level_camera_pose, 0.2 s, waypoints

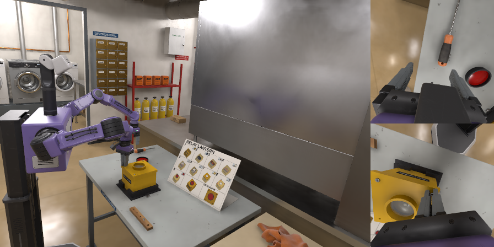R -311 661 1320, 0 100 0, -91 0 40, 8. L -362 717 1845, 0 100 0, 68 0 -73, 94. Base. Camera 809, 2 28 96, 100 -8 0
R422665580500600500409500540008 L409679711500600500568500427094 B500500500

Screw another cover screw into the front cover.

R422665580500600500445500584000
